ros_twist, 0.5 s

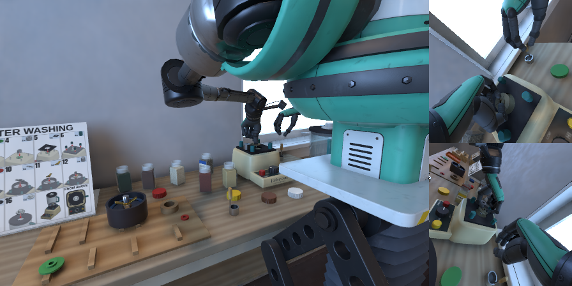R 540 -271 150, 12 24 -96, 42 87 26, 10, tips 15 35 124, 21 59 125, 4 60 125, -12 60 122, -27 62 109. L 524 -112 118, 0 0 -100, -91 42 0, 4, tips 18 -33 106, 19 -61 107, 6 -44 64, -10 -42 57, -21 -42 52. Base. Camera -214 372 343, 90 -36 -24, -38 -92 -3

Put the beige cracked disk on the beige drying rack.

right_twist: {linear: {x: 0.000, y: 0.000, z: 0.000}, angular: {x: 0.00, y: 0.00, z: 0.00}}
right_gripper: {position: 0.010}
right_thumb: {thumb_x: 0.000, thumb_y: 0.000, thumb_z: 0.000}
right_index: {index_x: 0.000, index_y: 0.000, index_z: 0.000}
right_middle: {middle_x: 0.000, middle_y: 0.000, middle_z: 0.000}
right_ring: {ring_x: 0.000, ring_y: 0.000, ring_z: 0.000}
right_little: {little_x: 0.000, little_y: 0.000, little_z: 0.000}
left_twist: {linear: {x: -0.001, y: -0.001, z: 0.013}, angular: {x: 0.00, y: 0.00, z: 0.00}}
left_gripper: {position: 0.000}
left_thumb: {thumb_x: 0.000, thumb_y: 0.000, thumb_z: 0.000}
left_index: {index_x: 0.000, index_y: 0.000, index_z: 0.000}
left_middle: {middle_x: 0.000, middle_y: 0.000, middle_z: 0.000}
left_ring: {ring_x: 0.000, ring_y: 0.000, ring_z: 0.000}
left_little: {little_x: 0.000, little_y: 0.000, little_z: 0.000}
cmd_vel: {linear: {x: 0.000, y: 0.000}, angular: {z: 0.000}}
